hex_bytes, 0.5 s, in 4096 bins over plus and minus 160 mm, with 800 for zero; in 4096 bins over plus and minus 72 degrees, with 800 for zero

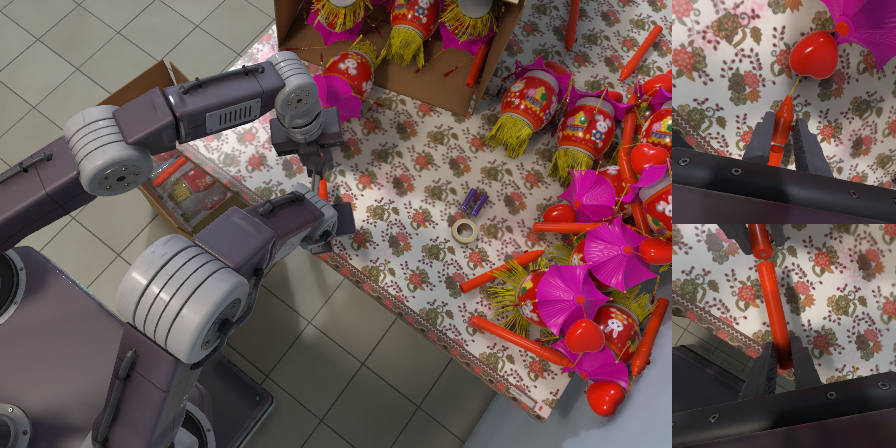R 14 941 342, 13 95 28, 98 -17 13, 18. L 1 940 468, 17 98 2, 98 -17 13, 24. Camera 1742, 3 94 35, 100 -3 0

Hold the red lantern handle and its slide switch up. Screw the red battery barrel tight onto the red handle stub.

85B81A8198027F17EDE4A800800800800800800DFD
